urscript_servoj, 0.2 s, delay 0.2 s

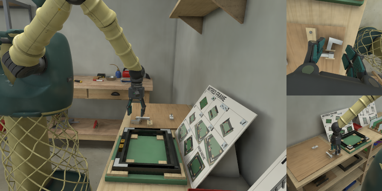R joints 130 21 35 117 -64 -45 -20, 641 -88 934, 0 0 -100, -100 8 0, 64. Torso joints 656. Camera 814 -1078 1294, -13 96 -25, 99 14 3
servoj([2.2642, 0.3735, 0.6111, 2.0365, -1.1185, -0.7840, -0.3410])
rq_move(110)
set_torso([0.656])

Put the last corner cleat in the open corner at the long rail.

servoj([2.2383, 0.3523, 0.5887, 2.0345, -1.1447, -0.7440, -0.3200])
